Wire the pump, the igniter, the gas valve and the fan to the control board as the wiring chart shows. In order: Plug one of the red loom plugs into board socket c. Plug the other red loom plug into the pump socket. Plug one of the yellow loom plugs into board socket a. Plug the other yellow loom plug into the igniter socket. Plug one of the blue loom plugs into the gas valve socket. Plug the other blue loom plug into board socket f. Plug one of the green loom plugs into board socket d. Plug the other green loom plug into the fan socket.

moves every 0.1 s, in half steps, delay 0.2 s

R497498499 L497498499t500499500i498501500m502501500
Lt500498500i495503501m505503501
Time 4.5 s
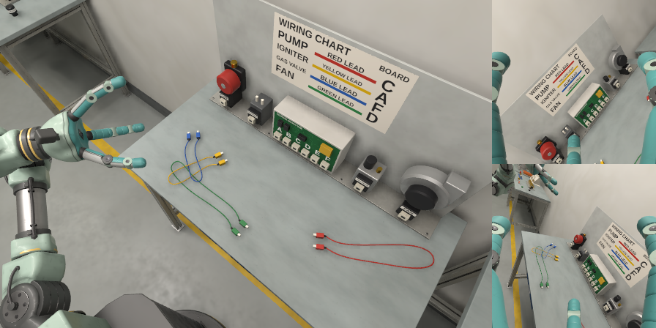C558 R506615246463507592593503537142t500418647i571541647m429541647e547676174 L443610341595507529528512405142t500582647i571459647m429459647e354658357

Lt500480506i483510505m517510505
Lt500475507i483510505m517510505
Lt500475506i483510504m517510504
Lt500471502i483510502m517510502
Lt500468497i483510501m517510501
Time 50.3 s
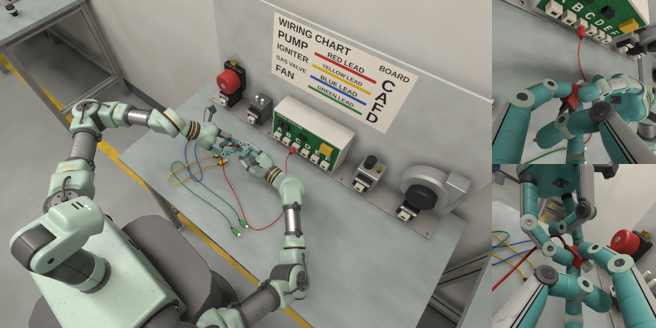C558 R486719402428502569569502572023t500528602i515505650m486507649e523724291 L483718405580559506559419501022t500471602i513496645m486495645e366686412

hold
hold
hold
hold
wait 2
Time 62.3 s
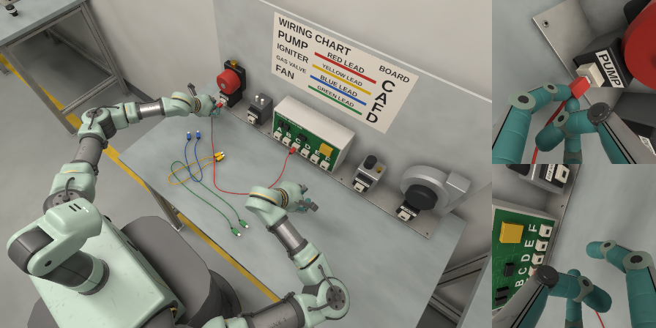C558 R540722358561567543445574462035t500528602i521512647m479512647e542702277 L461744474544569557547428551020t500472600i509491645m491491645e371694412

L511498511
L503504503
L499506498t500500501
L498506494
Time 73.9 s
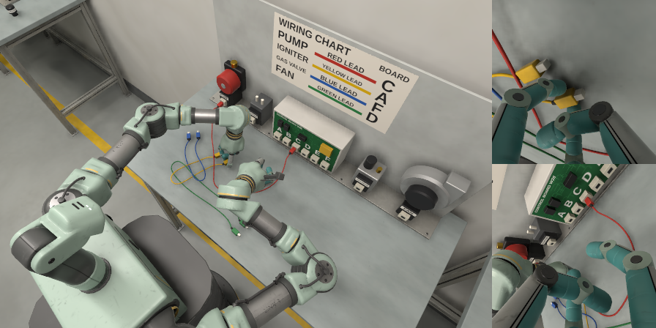C558 R507705377535556576473583451035t500528602i521512647m479512647e535700292 L475755413482598490586521547028t500471603i516491648m483491647e417687408

Li489506497m509505499
Li488505495m511505497
Li488504495m512504496
Li488503495
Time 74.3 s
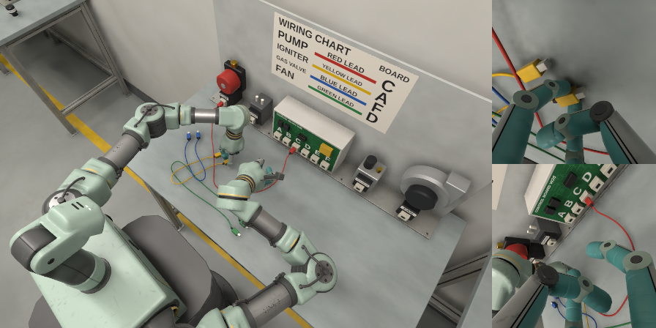C558 R507705377535555576473583451035t500528602i521512647m479512647e535700292 L475755413482598490586521547023t500472603i513495649m486493649e417687408

hold
Li488502496
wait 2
R497496503500498500500 L507464495499500498500
R493496509500496500500 L516430491495498493500
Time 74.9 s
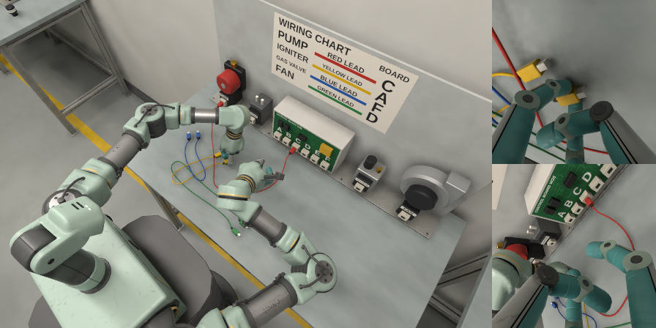C558 R507705377535555576473583451035t500528602i521512647m479512647e535701292 L475755413482598490586521547023t500471603i513496649m486494649e417687408

R490498513 L532404489480490478500
R488498513502494499500 L544400486462480459500
R487500516502494499500 L552416485450474445500
R489502520502494499500e491516506 L554434485442472437500
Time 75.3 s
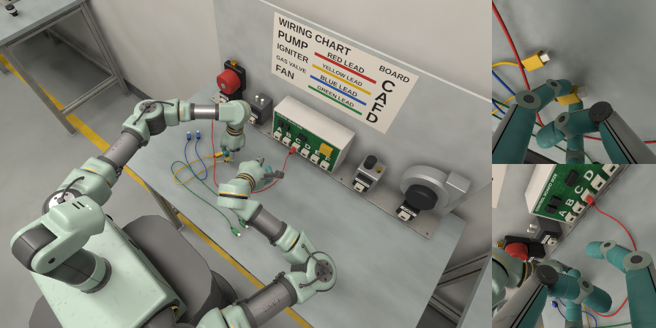C558 R506705378534556576474583451035t500528602i521512647m479512647e535700292 L478748412485598487586519547023t500471602i513496649m486495650e416683408

R490504523502494499500e489516509 L555450486441470433500
R493506525e489518509 L555458486439470434500
R495506524 L557458486441468433500
R496506521 L554458485441468433500
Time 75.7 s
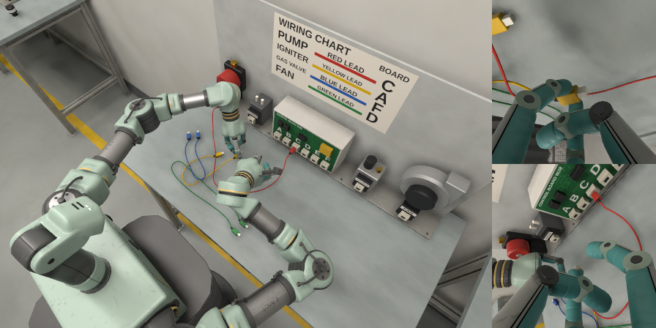C558 R505706381532555577475583451035t500528602i521512647m479512647e534702294 L487737409518590461583508555022t500472603i513496649m486495650e409685410

R499506518 L553456483441468433500
R500506517 L552454483441470433500e481612469
R500504515 L552454483441470435500e495630450
R501504513 L547456483442472437500e510640435
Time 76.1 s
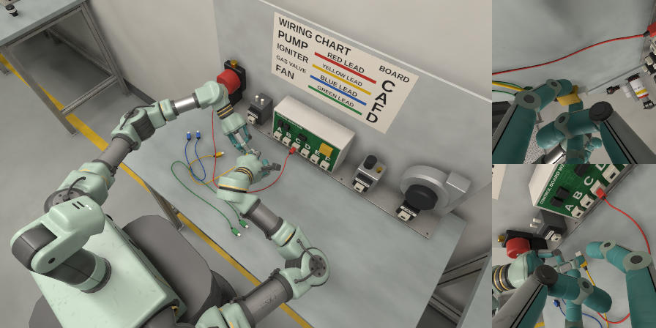C558 R504708386531555578476584451035t500528602i521512647m479512647e532704296 L498729406557557440573499569022t500471602i513496649m486495650e400701409

R500504511 L538464487450474445500e519628430
R501504508 L528472489459478456500e523604435
R500502506 L516482491474486472500
L508490493485492484500
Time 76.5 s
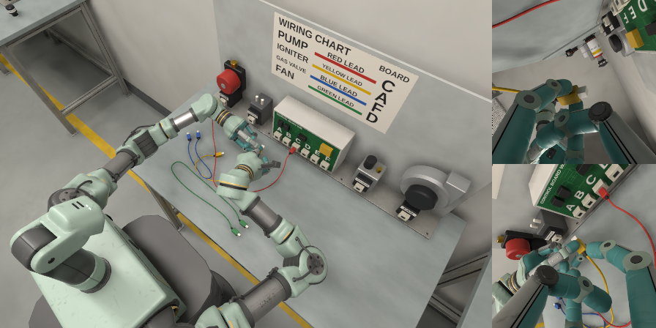C558 R504709388531555578476584451035t500528602i521512647m479512647e531704297 L506721404578516440561499579022t500472603i513496649m486495650e401721400

hold
hold
hold
hold
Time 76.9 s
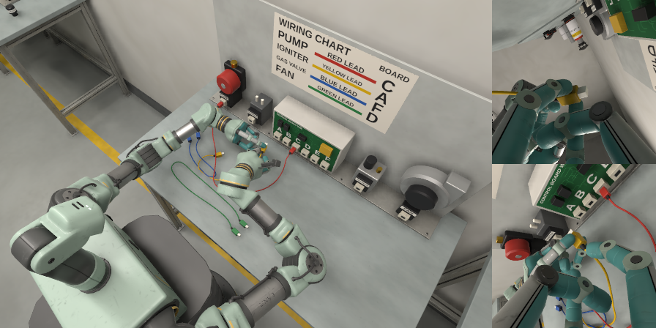C558 R504709389531555578476584451035t500528602i521512647m479512647e530704297 L507720404582504443557501582022t500471602i513496649m486495650e402725396

hold
hold
hold
hold
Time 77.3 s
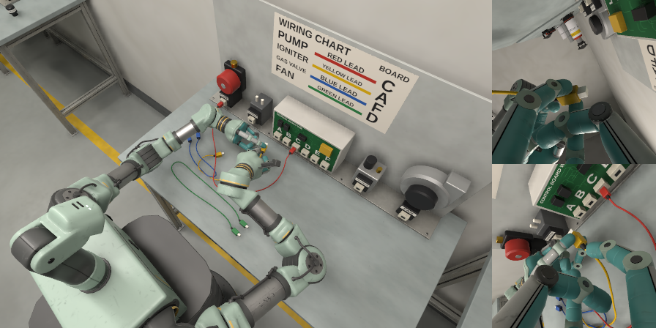C558 R504709389531555578476584451035t500528602i521512647m479512647e530704297 L507720404582503443557501582022t500472603i513496649m486495650e402726396

hold
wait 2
R509516518509502501500
R518536538517504500500
R524548553519504499500 L500498496
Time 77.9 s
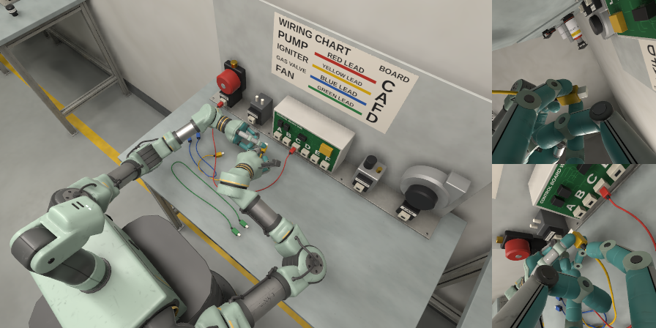C558 R504709390531554578476584452035t500528602i521512647m479512647e530705297 L508720404582503443557501582022t500472603i513496649m486495650e402726396

R524542553 L500498496
R517526536
R508512520
hold
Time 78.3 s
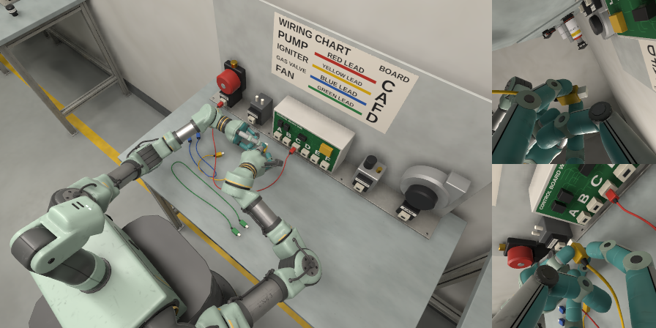C558 R508716398533548582475588459035t500528602i521512647m479512647e528710296 L508720404582503443557501582022t500471602i513496649m486495650e402726396

R499498498502500499500
hold
hold
hold
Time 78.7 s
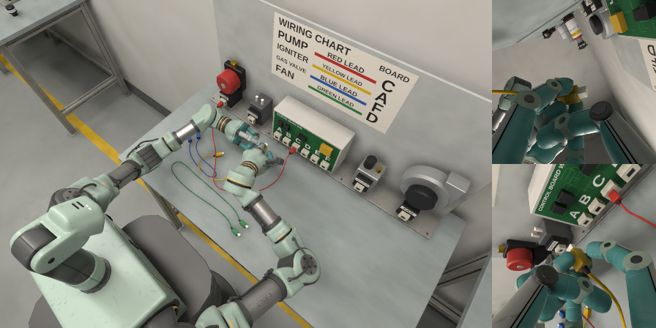C558 R508717399533547582476588459035t500528602i521512647m479512647e528710297 L508720404582503443557501582022t500472603i513496649m486495650e402726396

hold
hold
Ri492496500m508495500
Ri488493496m512493496
Ri488493496m513493496
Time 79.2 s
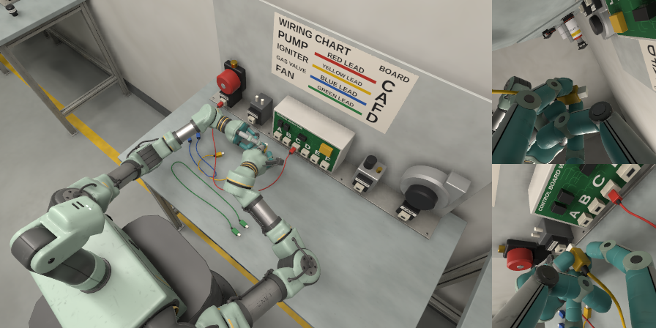C558 R508717399533547582476588459035t500528602i521512647m479512647e528711296 L508720404582503443557501582022t500471602i513496649m486495650e402726396

Ri487493494m513493494
Ri487493493m515493492
Ri486494493
Rm515496492
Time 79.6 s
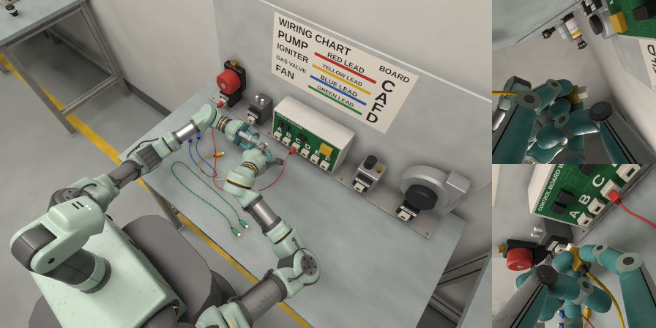C558 R508717399533547582476588459023t500528602i514506645m486506646e528711296 L508720404582503443557501582022t500472603i512497649m485495650e402726396

Ri486497493
Ri487497494
hold
hold
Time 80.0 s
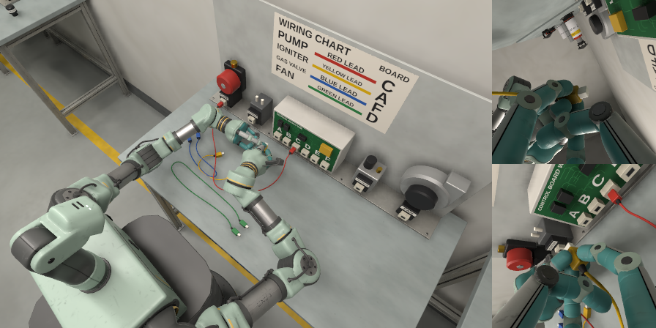C558 R508717399533547582476588459022t500528602i514505645m487505645e528711296 L508720404582503443557501582022t500471602i512497649m485495650e402726396

hold
hold
hold
hold
Li508495501m494496501
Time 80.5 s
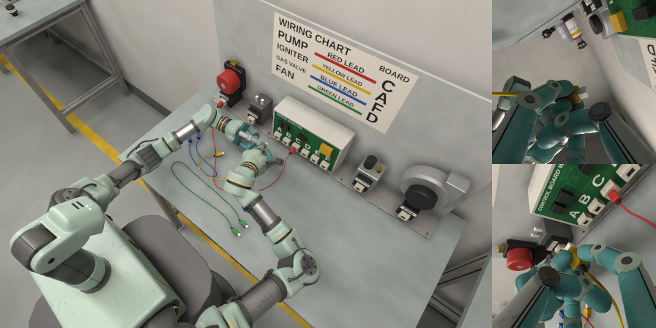C558 R508717399533547582476588459022t500528602i514505645m487505645e528711296 L508720404582503443557501582022t500471603i512497649m485495650e402726396

Li507496500m492495500
Lm493496499
Li508496500m493495499
Li504498501m498498500
